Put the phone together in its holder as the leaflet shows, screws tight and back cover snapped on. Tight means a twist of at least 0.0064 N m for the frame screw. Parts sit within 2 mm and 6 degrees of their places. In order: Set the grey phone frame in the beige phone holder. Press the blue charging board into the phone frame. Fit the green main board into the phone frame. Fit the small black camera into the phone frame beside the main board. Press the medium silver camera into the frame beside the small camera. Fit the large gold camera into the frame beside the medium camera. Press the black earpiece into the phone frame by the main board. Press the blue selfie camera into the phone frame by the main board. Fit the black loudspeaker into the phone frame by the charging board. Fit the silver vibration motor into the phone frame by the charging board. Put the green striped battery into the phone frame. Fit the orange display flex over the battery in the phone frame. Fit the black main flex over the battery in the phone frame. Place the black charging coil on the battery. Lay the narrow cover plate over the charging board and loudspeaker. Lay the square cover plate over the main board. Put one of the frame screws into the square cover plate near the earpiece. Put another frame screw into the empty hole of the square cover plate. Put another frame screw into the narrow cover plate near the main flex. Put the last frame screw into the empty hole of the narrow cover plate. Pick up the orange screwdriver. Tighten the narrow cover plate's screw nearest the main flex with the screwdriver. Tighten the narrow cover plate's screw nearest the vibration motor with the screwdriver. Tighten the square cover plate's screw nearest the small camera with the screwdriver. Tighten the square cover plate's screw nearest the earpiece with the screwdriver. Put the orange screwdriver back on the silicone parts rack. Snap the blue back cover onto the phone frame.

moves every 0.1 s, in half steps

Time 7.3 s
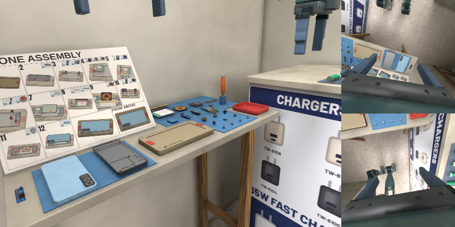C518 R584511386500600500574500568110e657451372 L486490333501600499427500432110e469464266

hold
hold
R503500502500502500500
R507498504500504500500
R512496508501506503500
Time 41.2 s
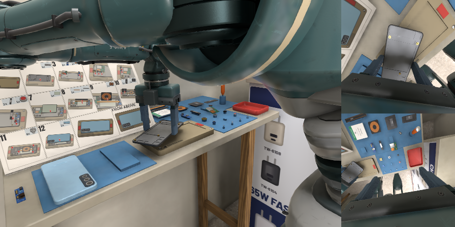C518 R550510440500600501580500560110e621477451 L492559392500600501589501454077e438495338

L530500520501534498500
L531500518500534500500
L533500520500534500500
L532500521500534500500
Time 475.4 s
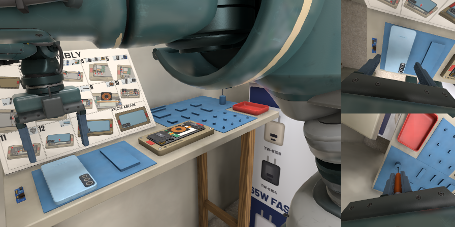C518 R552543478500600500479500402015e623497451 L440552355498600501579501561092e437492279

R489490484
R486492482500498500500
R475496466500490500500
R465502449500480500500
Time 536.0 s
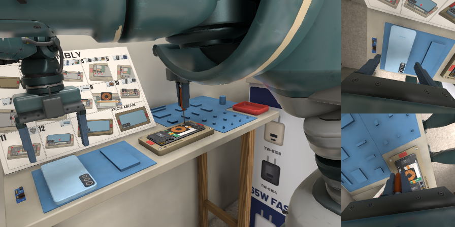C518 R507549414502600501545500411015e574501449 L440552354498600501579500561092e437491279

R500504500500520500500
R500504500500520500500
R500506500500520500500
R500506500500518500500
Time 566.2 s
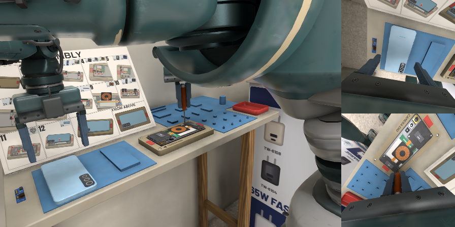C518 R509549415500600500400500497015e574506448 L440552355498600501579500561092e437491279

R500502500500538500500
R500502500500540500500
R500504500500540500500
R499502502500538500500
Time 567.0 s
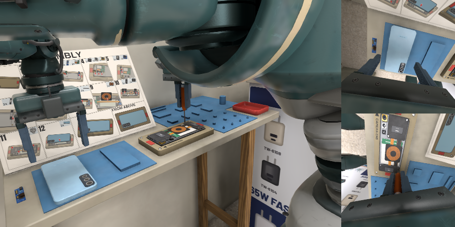C518 R510549414500600500415500552015e574509447 L440552354498600501579500561092e437491279

R500502500500530500500
R500502500500516500500
hold
hold
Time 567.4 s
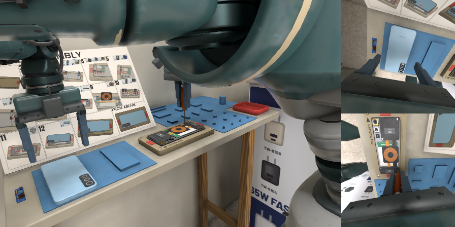C518 R510549414499600500423500564015e574509447 L440552355498600501579500561092e437491279

hold
hold
hold
R500500500
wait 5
R501502498
hold
hold
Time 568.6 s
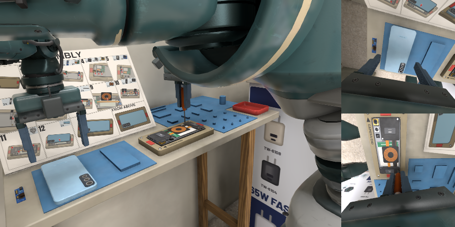C518 R510549414499600500423499564015e574509447 L440552355498600501579500561092e437491279

hold
hold
R501500498
hold
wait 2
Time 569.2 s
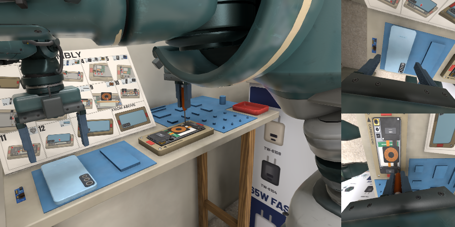C518 R510549414500600500423500564015e574509447 L440552355498600501579500561092e437491279

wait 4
R499498502
hold
R500496500500492500500
R500498500500454500500
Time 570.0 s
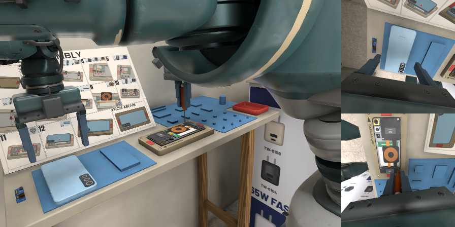C518 R510548414500600500422500562015e574509447 L440552355498600501579500561092e437491279

R500498500500412500500e501466508
R499500502500394500500
R500498500500392500500
R501500498500390500500
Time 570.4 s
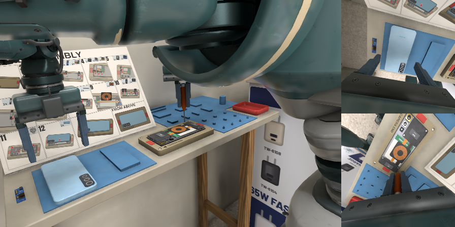C518 R509548415500600500400500497015e574504448 L440552355498600501579500561092e437491279

R500498500500388500500
R500500500500388500500
R500500500500390500500
R500500500500388500500
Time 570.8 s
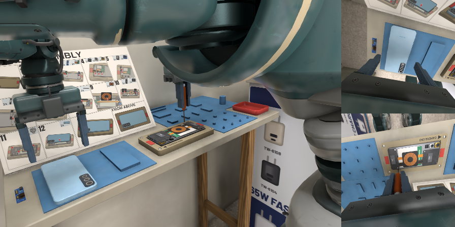C518 R508548415501600500434500425015e574502449 L440552355499600501579500561092e437491279

R500500500500390500500
R500500500500388500500
R500500500500388500500
R500500500500390500500
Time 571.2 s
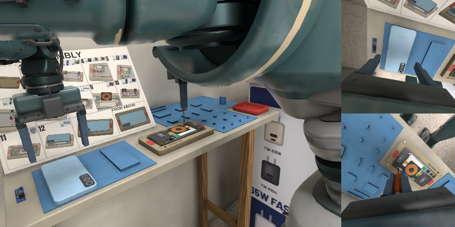C518 R507548414501600500509500400015e574500449 L440552355498600501579500561092e437491279

R500500500500388500500
R500500500500388500500
R499500502500390500500
R499500502500388500500
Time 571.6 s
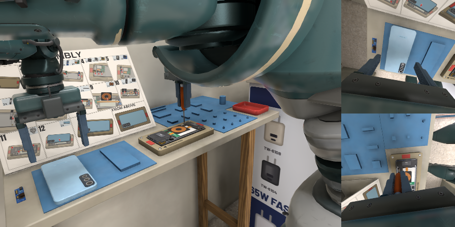C518 R507548413500600501579500438015e574498449 L440552355498600501579500561092e437491279

R499500502498388499500
R500498500498390499500
R500498497500390500500
R500500500500388500500
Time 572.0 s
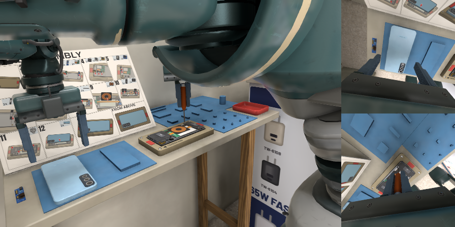C518 R508548412500600500600500505015e574497449 L440552355498600501579500561092e437491279

R500502500500388500500
R500500500500388500500
R500500500500396500500
R500500503500432500500
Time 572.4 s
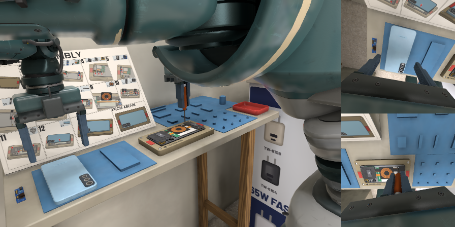C518 R509548412500600500558500582015e574496450 L440552355498600501579500561092e437491279

R498502506
R499502504500496500500
R499502502
hold
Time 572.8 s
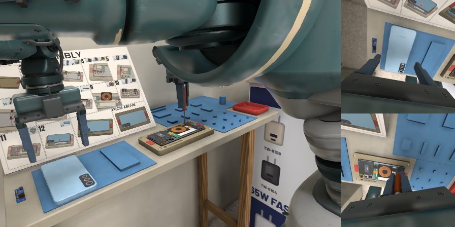C518 R509549413500600500548500588015e574496450 L440552355498600501579500561092e437491279

hold
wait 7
R500502500
hold
R500502500500508500500
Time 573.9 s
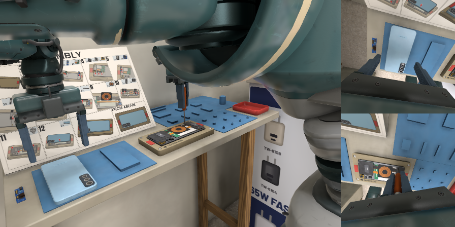C518 R509549413500600500548500587015e574496450 L440552355498600501579500561092e437491279

R500502500500524500500
R500502500500534500500
R501502498500538500500
R501502498500540500500
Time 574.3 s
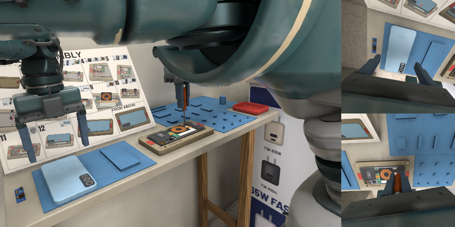C518 R508549413500600501569500573015e574496450 L440552355498600501579500561092e437491279

R501500498500540500500
R503500500499538502500
R502502501497538500500
R500500500498540499500
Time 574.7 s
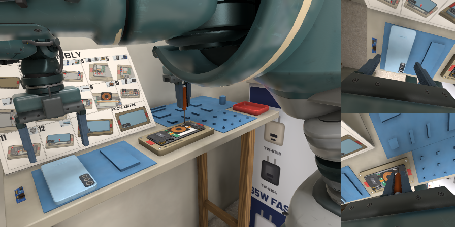C518 R508549413499600500585501553015e575497450 L440552355498600501579500561092e437491279

R502500501500540500500
R500500500500538500500
R500500500500538500500
R500502500500538500500
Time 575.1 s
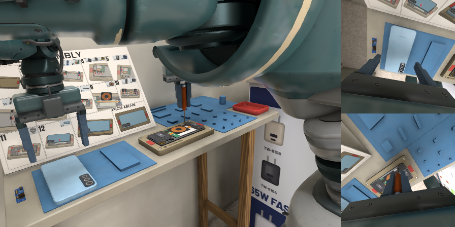C518 R508549413500600500597500523015e575497450 L440552355498600501579501561092e437491279

R500502500500538500500
R500500500500540500500
R501500498500538500500
R501500498500538500500
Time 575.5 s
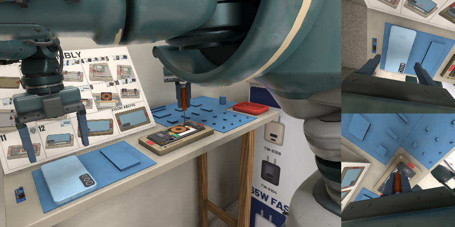C518 R508549413500600501600500495015e575498450 L440552355498600501579500561092e437491279

R500502500500538500500
R500502500500540500500
R500502500500540500500
R500502500500538500500
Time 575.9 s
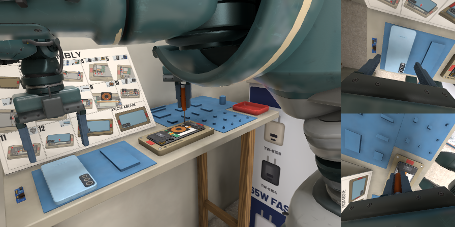C518 R508549414500600501594500466015e575498450 L440552355498600501579500561092e437491279

R500502500500538500500
R500500500500538500500
R500500500500538500500
R498502499500538500500
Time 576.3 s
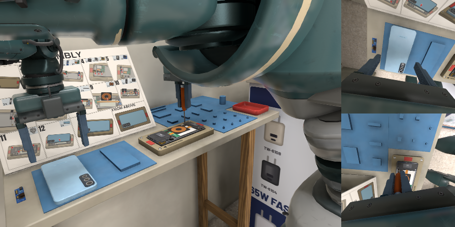C518 R508549414501600500581500441015e575499449 L440552355498600501579500561092e437491279

R498502499500538500500
R500500500499538502500
R500500500499540502500
R501500498500538503500
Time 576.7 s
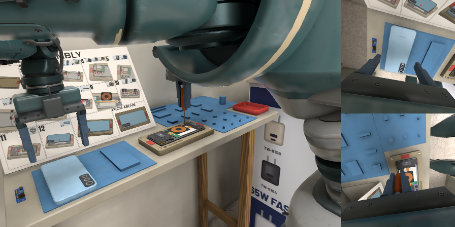C518 R508549414501600500563500422015e575500449 L440552355498600501579501561092e437491279

R501502498502538501500
R500500500500538500500
R499502502498538499500
R500502500500538500500
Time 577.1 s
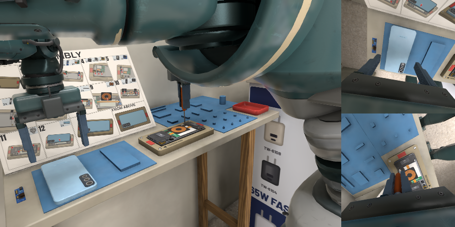C518 R508549414501600500539500408015e575500449 L440552355498600501579500561092e437491279

R500500500500538500500
R498500499500540500500
R498502499500540500500
R498500499502538501500
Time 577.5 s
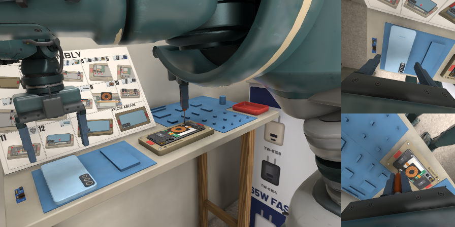C518 R508549415501600500507500400015e575501449 L440552355498600501579501561092e437491279

R500500497502538501500
R500500500500538500500
R500502500499538502500
R500502500499540502500
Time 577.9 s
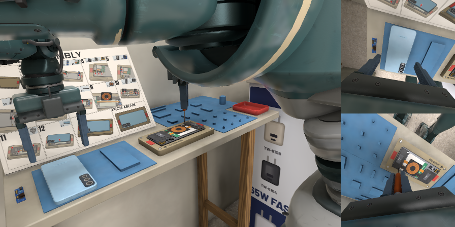C518 R508549415500600500479500402015e575502449 L440552355498600501579500561092e437491279

R499502502500540500500
R499502502500538500500
R499500502500538500500
R497500500500538500500
